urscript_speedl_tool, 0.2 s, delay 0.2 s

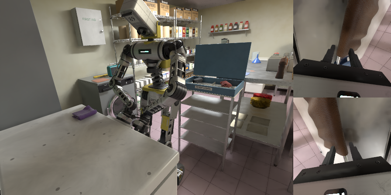R -241 569 889, -48 71 -51, -48 -70 -52, 44. L -115 569 775, -48 71 -52, 48 71 52, 44. Base. Camera 1266, -2 34 94, 100 6 0

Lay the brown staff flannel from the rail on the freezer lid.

speedl(in_tool([0.002, -0.001, 0.010, 0.00, 0.00, 0.00]), a=5) # right
rq_move(153) # right
speedl(in_tool([-0.002, 0.002, 0.013, 0.00, 0.00, 0.00]), a=5) # left
rq_move(153) # left
set_base([0.000, 0.000, 0.00])
